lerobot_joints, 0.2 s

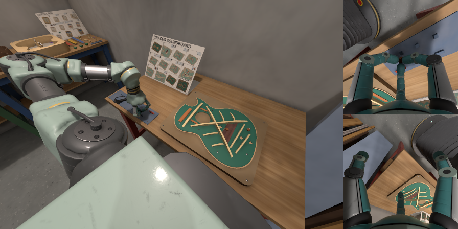R joints 122 66 -99 131 -107 119 95, 332 -299 220, 0 0 -100, -35 94 0, 142, tips 0 -82 147, 71 41 147, -71 41 147. L joints 67 102 -80 129 -122 92 99, 255 481 42, 0 0 -100, -14 99 0, 10, tips 0 12 133, 12 -7 133, -12 -6 133. Torso joints 359. Base. Head 45 50. Camera 78 55 529, 45 46 -77, 71 -71 0
{"right_j1.pos": 121.8, "right_j2.pos": 66.3, "right_j3.pos": -98.6, "right_j4.pos": 131.4, "right_j5.pos": -107.4, "right_j6.pos": 119.4, "right_j7.pos": 94.7, "right_grip.pos": 100, "right_thumb_x.pos": 0.0, "right_thumb_y.pos": -81.8, "right_thumb_z.pos": 146.7, "right_index_x.pos": 70.7, "right_index_y.pos": 40.8, "right_index_z.pos": 146.7, "right_middle_x.pos": -70.8, "right_middle_y.pos": 40.8, "right_middle_z.pos": 146.7, "left_j1.pos": 66.8, "left_j2.pos": 101.8, "left_j3.pos": -80.5, "left_j4.pos": 128.9, "left_j5.pos": -122.2, "left_j6.pos": 91.5, "left_j7.pos": 98.8, "left_grip.pos": 7, "left_thumb_x.pos": 0.0, "left_thumb_y.pos": 12.3, "left_thumb_z.pos": 132.6, "left_index_x.pos": 12.2, "left_index_y.pos": -7.0, "left_index_z.pos": 132.6, "left_middle_x.pos": -11.6, "left_middle_y.pos": -6.4, "left_middle_z.pos": 132.8, "t1.pos": 358.7, "forward.pos": 0.0, "left.pos": 0.0, "turn_left.pos": 0.0, "pan.pos": 45.0, "tilt.pos": 49.9}

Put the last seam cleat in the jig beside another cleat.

{"right_j1.pos": 121.8, "right_j2.pos": 66.3, "right_j3.pos": -98.6, "right_j4.pos": 131.4, "right_j5.pos": -107.4, "right_j6.pos": 119.4, "right_j7.pos": 94.7, "right_grip.pos": 100, "right_thumb_x.pos": 0.0, "right_thumb_y.pos": -81.8, "right_thumb_z.pos": 146.7, "right_index_x.pos": 70.7, "right_index_y.pos": 40.7, "right_index_z.pos": 146.8, "right_middle_x.pos": -70.7, "right_middle_y.pos": 40.7, "right_middle_z.pos": 146.8, "left_j1.pos": 66.9, "left_j2.pos": 101.9, "left_j3.pos": -79.8, "left_j4.pos": 128.9, "left_j5.pos": -122.0, "left_j6.pos": 92.5, "left_j7.pos": 98.4, "left_grip.pos": 0, "left_thumb_x.pos": 0.0, "left_thumb_y.pos": 10.1, "left_thumb_z.pos": 131.2, "left_index_x.pos": 8.2, "left_index_y.pos": -5.1, "left_index_z.pos": 130.4, "left_middle_x.pos": -7.4, "left_middle_y.pos": -4.8, "left_middle_z.pos": 130.6, "t1.pos": 358.7, "forward.pos": 0.0, "left.pos": -0.2, "turn_left.pos": 0.0, "pan.pos": 45.0, "tilt.pos": 49.9}
